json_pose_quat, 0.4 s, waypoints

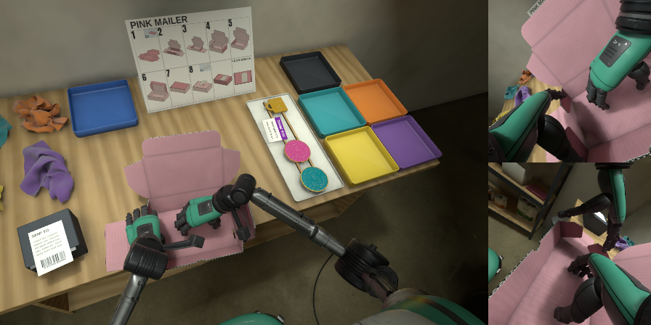R 458 19 817, 1 1 -100, 13 99 1, 73, tips 15 2 124, 21 88 125, 4 91 125, -12 91 122, -28 93 108. L 447 138 869, -1 0 -100, -100 2 1, 96, tips 17 31 114, 23 -121 117, 5 -138 114, -16 -134 108, -36 -119 90. Base. Camera 182 103 1654, 45 -29 -84, -35 -93 13
{"right": {"position": [0.458, 0.019, 0.817], "rotation": [0.002, 0.068, 0.998, 0.006], "gripper": 0.073, "thumb": [0.015, 0.002, 0.124], "index": [0.021, 0.088, 0.125], "middle": [0.004, 0.091, 0.125], "ring": [-0.012, 0.091, 0.122], "little": [-0.028, 0.093, 0.108]}, "left": {"position": [0.447, 0.138, 0.869], "rotation": [0.003, 0.700, -0.714, -0.005], "gripper": 0.096, "thumb": [0.017, 0.031, 0.114], "index": [0.023, -0.121, 0.117], "middle": [0.005, -0.138, 0.114], "ring": [-0.016, -0.134, 0.108], "little": [-0.036, -0.119, 0.090]}, "base": [0.000, 0.000, 0.000]}

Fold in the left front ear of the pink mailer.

{"right": {"position": [0.457, 0.018, 0.808], "rotation": [0.000, 0.068, 0.998, 0.007], "gripper": 0.071, "thumb": [0.015, 0.004, 0.124], "index": [0.021, 0.090, 0.125], "middle": [0.004, 0.090, 0.125], "ring": [-0.013, 0.091, 0.122]}, "left": {"position": [0.434, 0.140, 0.856], "rotation": [-0.023, 0.700, -0.713, 0.020], "index": [0.024, -0.125, 0.114], "middle": [0.004, -0.134, 0.117], "ring": [-0.015, -0.133, 0.109], "little": [-0.036, -0.120, 0.090]}}
